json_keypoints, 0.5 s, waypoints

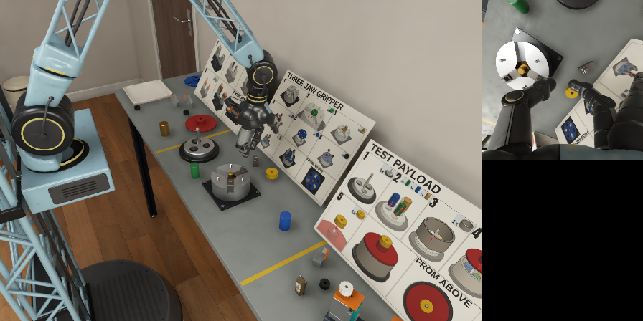R 604 -81 118, -6 9 -99, 85 53 0, 22, tips 0 -24 176, 30 125 157, 0 22 178, -30 124 157. Camera 157 -909 784, 36 71 -61, 90 -45 0
{"arm": {"points": [610.9, -91.7, 236.9, 586.4, -92.7, 117.5, 622.1, -70.1, 117.5], "thumb": [0.0, -24.0, 175.6], "index": [30.3, 124.7, 156.9], "middle": [0.0, 21.5, 178.4], "ring": [-30.3, 124.1, 157.1]}}

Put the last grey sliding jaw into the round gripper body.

{"arm": {"points": [626.4, -71.9, 232.2, 609.6, -87.8, 112.5, 627.1, -49.2, 112.5], "thumb": [0.0, -24.1, 175.6], "index": [30.3, 123.8, 157.4], "middle": [0.0, 21.6, 178.4], "ring": [-30.3, 124.3, 156.9]}}
